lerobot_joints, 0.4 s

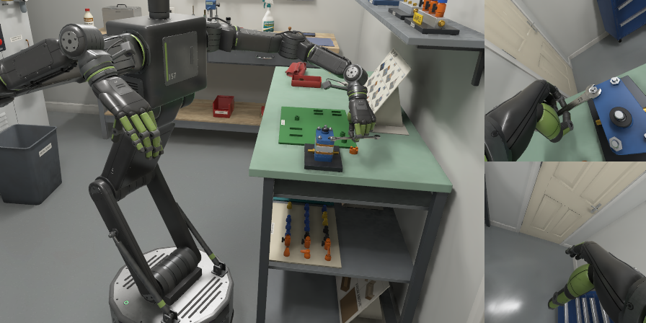R joints 112 106 -86 123 -93 78 -163, 341 -450 1137, 1 -1 -100, 100 0 1, 96, tips 15 -12 123, 21 106 124, 4 106 125, -13 107 122, -28 104 102. L joints 80 48 -91 67 117 -49 -50, 596 267 948, 3 -4 -100, -58 81 -5, 2, tips 18 -33 107, 19 -56 107, 6 -43 66, -10 -40 59, -21 -38 54. Torso joints 477. Base. Camera 931 -1008 1489, -46 77 -44, 85 52 2
{"right_j1.pos": 112.0, "right_j2.pos": 106.2, "right_j3.pos": -86.3, "right_j4.pos": 123.1, "right_j5.pos": -93.0, "right_j6.pos": 78.3, "right_j7.pos": -163.0, "right_grip.pos": 100, "right_thumb_x.pos": 15.0, "right_thumb_y.pos": -12.0, "right_thumb_z.pos": 123.1, "right_index_x.pos": 21.1, "right_index_y.pos": 105.7, "right_index_z.pos": 124.2, "right_middle_x.pos": 4.0, "right_middle_y.pos": 106.3, "right_middle_z.pos": 125.3, "right_ring_x.pos": -12.5, "right_ring_y.pos": 106.7, "right_ring_z.pos": 121.6, "right_little_x.pos": -28.1, "right_little_y.pos": 104.4, "right_little_z.pos": 102.2, "left_j1.pos": 79.7, "left_j2.pos": 48.3, "left_j3.pos": -91.2, "left_j4.pos": 66.9, "left_j5.pos": 117.0, "left_j6.pos": -48.8, "left_j7.pos": -49.6, "left_grip.pos": 2, "left_thumb_x.pos": 18.0, "left_thumb_y.pos": -33.0, "left_thumb_z.pos": 106.9, "left_index_x.pos": 18.7, "left_index_y.pos": -56.3, "left_index_z.pos": 107.5, "left_middle_x.pos": 6.4, "left_middle_y.pos": -43.5, "left_middle_z.pos": 66.1, "left_ring_x.pos": -9.7, "left_ring_y.pos": -39.9, "left_ring_z.pos": 59.4, "left_little_x.pos": -21.0, "left_little_y.pos": -37.8, "left_little_z.pos": 54.2, "t1.pos": 476.8, "forward.pos": 0.0, "left.pos": 0.0, "turn_left.pos": 0.0}

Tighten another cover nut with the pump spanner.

{"right_j1.pos": 112.0, "right_j2.pos": 106.2, "right_j3.pos": -86.4, "right_j4.pos": 123.0, "right_j5.pos": -93.0, "right_j6.pos": 78.3, "right_j7.pos": -163.0, "right_grip.pos": 100, "right_thumb_x.pos": 14.9, "right_thumb_y.pos": -12.0, "right_thumb_z.pos": 123.1, "right_index_x.pos": 21.1, "right_index_y.pos": 105.6, "right_index_z.pos": 124.3, "right_middle_x.pos": 3.9, "right_middle_y.pos": 106.3, "right_middle_z.pos": 125.3, "right_ring_x.pos": -12.6, "right_ring_y.pos": 106.7, "right_ring_z.pos": 121.6, "right_little_x.pos": -28.2, "right_little_y.pos": 104.3, "right_little_z.pos": 102.2, "left_j1.pos": 78.4, "left_j2.pos": 41.1, "left_j3.pos": -86.9, "left_j4.pos": 55.1, "left_j5.pos": 121.4, "left_j6.pos": -60.2, "left_j7.pos": -65.9, "left_grip.pos": 0, "left_thumb_x.pos": 17.7, "left_thumb_y.pos": -37.5, "left_thumb_z.pos": 104.2, "left_index_x.pos": 19.8, "left_index_y.pos": -50.2, "left_index_z.pos": 104.1, "left_middle_x.pos": 6.3, "left_middle_y.pos": -43.5, "left_middle_z.pos": 66.5, "left_ring_x.pos": -9.8, "left_ring_y.pos": -40.0, "left_ring_z.pos": 59.2, "left_little_x.pos": -21.3, "left_little_y.pos": -37.8, "left_little_z.pos": 54.3, "t1.pos": 476.8, "forward.pos": -0.1, "left.pos": 0.0, "turn_left.pos": 0.0}
